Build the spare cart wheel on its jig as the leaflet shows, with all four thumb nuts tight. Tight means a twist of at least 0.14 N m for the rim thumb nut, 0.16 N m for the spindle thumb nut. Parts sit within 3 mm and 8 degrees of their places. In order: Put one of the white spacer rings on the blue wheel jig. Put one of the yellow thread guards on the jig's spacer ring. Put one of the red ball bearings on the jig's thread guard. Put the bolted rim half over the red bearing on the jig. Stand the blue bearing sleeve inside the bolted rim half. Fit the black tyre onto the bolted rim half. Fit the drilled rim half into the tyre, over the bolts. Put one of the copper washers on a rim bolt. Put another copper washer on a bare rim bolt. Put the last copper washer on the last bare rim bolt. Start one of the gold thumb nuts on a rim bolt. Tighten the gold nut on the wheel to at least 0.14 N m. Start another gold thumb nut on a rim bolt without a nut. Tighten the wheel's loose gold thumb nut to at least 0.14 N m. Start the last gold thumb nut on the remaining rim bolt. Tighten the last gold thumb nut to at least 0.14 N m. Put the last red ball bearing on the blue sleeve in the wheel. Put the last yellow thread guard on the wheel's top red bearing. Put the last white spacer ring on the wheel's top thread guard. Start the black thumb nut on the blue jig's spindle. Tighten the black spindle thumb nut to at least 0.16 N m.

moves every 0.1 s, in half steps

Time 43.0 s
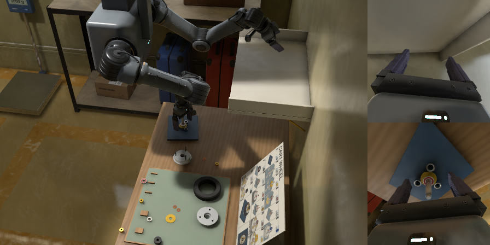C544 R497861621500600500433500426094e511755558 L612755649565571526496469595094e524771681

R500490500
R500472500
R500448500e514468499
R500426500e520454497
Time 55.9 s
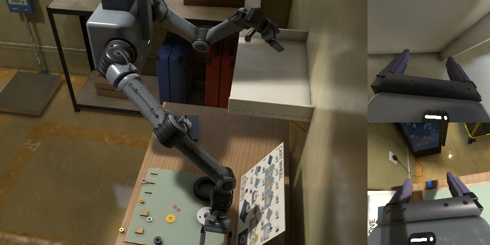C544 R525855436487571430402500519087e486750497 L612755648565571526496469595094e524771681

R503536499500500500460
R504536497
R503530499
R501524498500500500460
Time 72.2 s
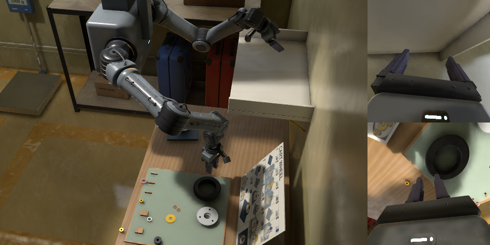C544 R530848532500600500434500425030e489730493 L612755649565571526496469595094e524771681

R527502462
R515502481
R506500492500502500500
hold
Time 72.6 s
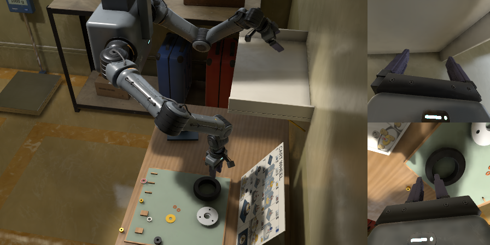C544 R532848528500600500433500426030e489730492 L612755649565571526496469595094e524771681

hold
hold
R499500502500500500518
hold
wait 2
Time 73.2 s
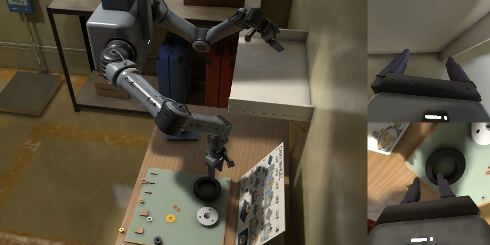C544 R532848528500600500433500426048e489730492 L612755649565571526496469595094e524771681

hold
hold
R500508500
R499520502
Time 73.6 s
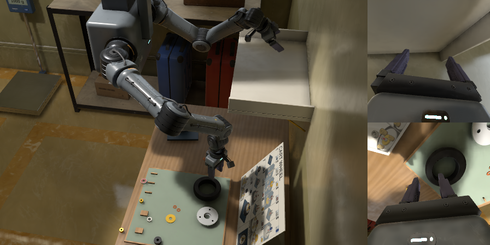C544 R532849528500600500433500426048e489730493 L612755649565571526496469595094e524771681

R496532503
R495542502
R497542501
R499538502
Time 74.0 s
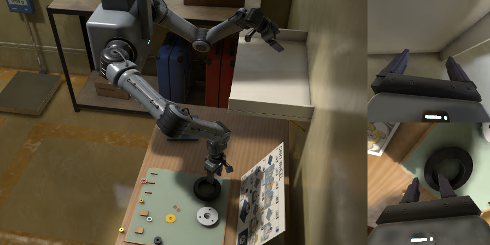C544 R532858529499600500433500426048e490736495 L612755649565571526496469595094e524771681

R500530500
R498524499
R500516500
hold
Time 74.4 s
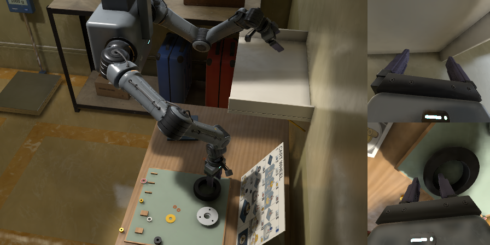C544 R531862529499600500433500426048e491739497 L612755649565571526496469595094e524771681

hold
hold
R500500500501500498466
R500500500
hold
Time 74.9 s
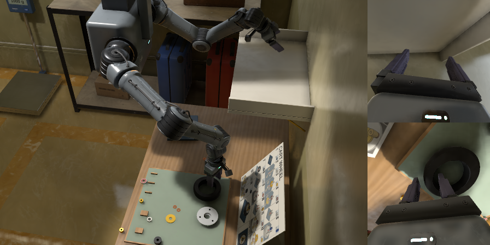C544 R531862529500600500433500426048e491739496 L612755649565571526496469595094e524771681

hold
hold
hold
hold
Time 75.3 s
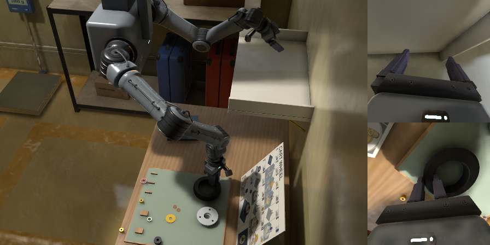C544 R531862529500600500433500426024e491739496 L612755649565571526496469595094e524771681

hold
R500498500
R500484500
R499464502499502502500
R496436507499510502500e495460484
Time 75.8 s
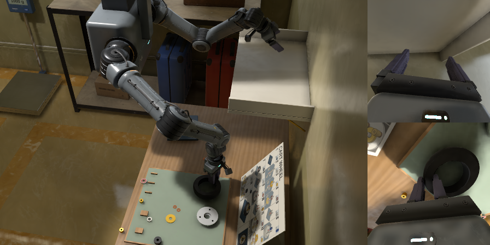C544 R531859529500600500433500426024e490737495 L612755649565571526496469595094e524771681

R491418518500516500500
R476422537500520500500
R462438559499520502500
R455462576499520502500
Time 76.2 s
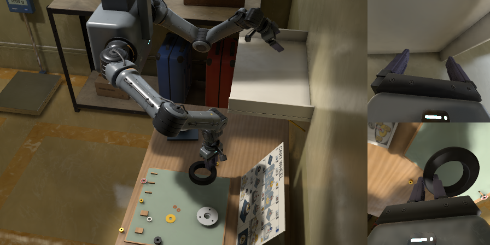C544 R526843537501600500423501437024e488729491 L612755648565571526496469595094e524771681

R453480584499520502500
R454490586499518502500e534510534
R460492592500518500500e539514541
R466492593500518500500e543518550
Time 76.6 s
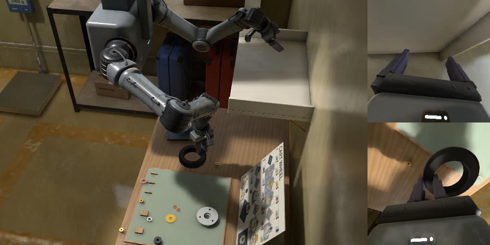C544 R517839557501600500414501449024e494732497 L612755649565571526496469595094e524771681

R470492595499518502500e548520562
R476492596499516502500e549520569
R479492598501516503500e547520577
R486492599501516503500e544518583
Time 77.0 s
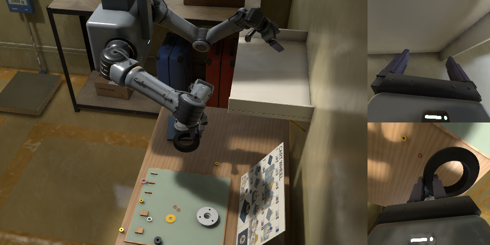C544 R512838578500600500408500460024e505737512 L612755649565571526496469595094e524771681

R491492597500516500500e540518587
R496490600500516500500e537512592
R496492600499516502500e538492602
R497496598499516502500e530492605
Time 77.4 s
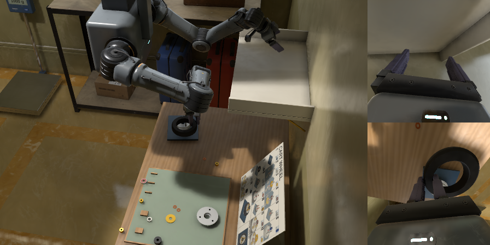C544 R511836600500600500404500472024e514738533 L612755649565571526496469595094e524771681

R496502596500514500500e518506598
R490508590500508500500e510508592
R486510577e508494583
R490510553e504492561
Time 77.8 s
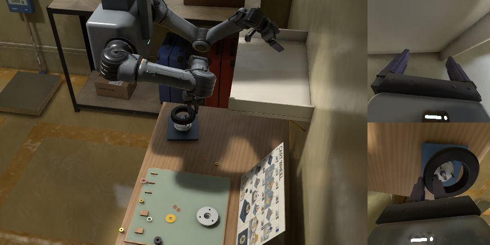C544 R509838620500600500402500479024e517739554 L612755649565571526496469595094e524771681

R494506533e500500534
R495502513e500500513
hold
hold
